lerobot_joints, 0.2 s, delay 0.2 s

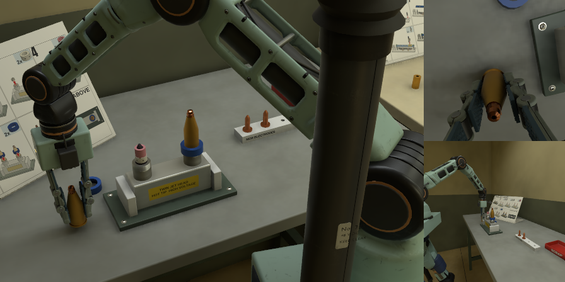R joints -44 50 5 81 -4 49 37, 423 427 50, -1 0 -100, 22 -97 0, 30. Torso joints 405. Base. Camera -476 335 775, 82 -17 -55, -21 -98 -2
{"j1.pos": -44.1, "j2.pos": 50.0, "j3.pos": 4.8, "j4.pos": 81.3, "j5.pos": -4.3, "j6.pos": 49.5, "j7.pos": 37.1, "grip.pos": 21, "t1.pos": 404.6, "forward.pos": 0.0, "left.pos": 0.0, "turn_left.pos": 0.0}

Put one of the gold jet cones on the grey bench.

{"j1.pos": -44.1, "j2.pos": 50.1, "j3.pos": 4.8, "j4.pos": 81.6, "j5.pos": -4.3, "j6.pos": 48.9, "j7.pos": 37.1, "grip.pos": 15, "t1.pos": 404.6, "forward.pos": 0.0, "left.pos": 0.0, "turn_left.pos": 0.0}
